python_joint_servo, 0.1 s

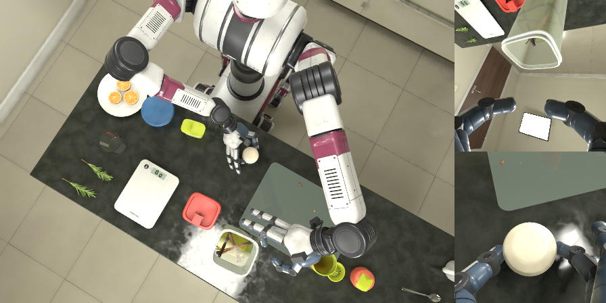R joints 120 0 60 115 42 26 -15, 409 201 48, 20 68 -71, 97 -23 6, 55, tips 0 -37 145, 23 79 145, 0 35 146, -23 78 145. L joints 153 0 -47 70 71 -82 -162, 659 367 392, 56 -45 -69, 47 86 -19, 30, tips 0 25 129, 23 -103 129, 0 -23 131, -23 -103 129. Torso joints 192. Camera 590 211 1192, -13 -7 -99, -50 87 0
right.servo_j([2.086, 0.001, 1.050, 2.013, 0.736, 0.461, -0.264])
right.gripper.move(0.055)
right.move_thumb(0.000, -0.037, 0.145)
right.move_index(0.023, 0.079, 0.145)
right.move_middle(0.000, 0.035, 0.146)
right.move_ring(-0.023, 0.078, 0.145)
left.servo_j([2.668, -0.001, -0.827, 1.216, 1.233, -1.435, -2.834])
left.gripper.move(0.030)
left.move_thumb(0.000, 0.025, 0.129)
left.move_index(0.023, -0.103, 0.129)
left.move_middle(0.000, -0.023, 0.131)
left.move_ring(-0.023, -0.103, 0.129)
torso.move(0.192)

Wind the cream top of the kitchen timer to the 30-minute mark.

right.servo_j([2.009, -0.089, 1.161, 2.063, 0.724, 0.935, 0.046])
right.gripper.move(0.040)
right.move_thumb(0.000, -0.015, 0.140)
right.move_index(0.023, 0.078, 0.145)
right.move_middle(0.000, 0.002, 0.137)
right.move_ring(-0.023, 0.079, 0.145)
left.servo_j([2.674, -0.001, -0.829, 1.210, 1.232, -1.439, -2.829])
left.gripper.move(0.031)
left.move_index(0.023, -0.102, 0.130)
left.move_ring(-0.023, -0.102, 0.130)
torso.move(0.190)
